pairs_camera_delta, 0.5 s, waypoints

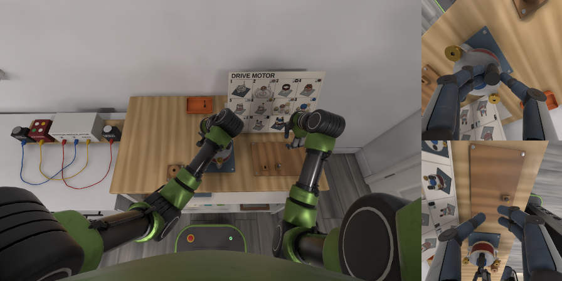R 312 -2 809, 0 47 88, 22 86 -46, 20, tips 0 -19 145, 12 18 146, -12 18 147. L 0 13 858, 0 47 88, -79 -55 29, 26, tips 0 22 146, 12 -21 147, -12 -21 147. Base. Head 0 62. Camera 1755, 0 -47 -88

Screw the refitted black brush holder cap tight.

R: grip=-1 thumb thumb_x=+0 thumb_y=+0 thumb_z=+0 index index_x=+0 index_y=+0 index_z=+0 middle middle_x=+0 middle_y=+1 middle_z=+0 | L: position x=+0 y=+0 z=+0 rotation rx=-0.1 ry=+0.1 rz=+0.1 grip=-10 thumb thumb_x=+0 thumb_y=-2 thumb_z=+0 index index_x=+0 index_y=+8 index_z=+0 middle middle_x=+0 middle_y=+9 middle_z=+0 | base forward=+0 left=+0 turn_left=+0.0
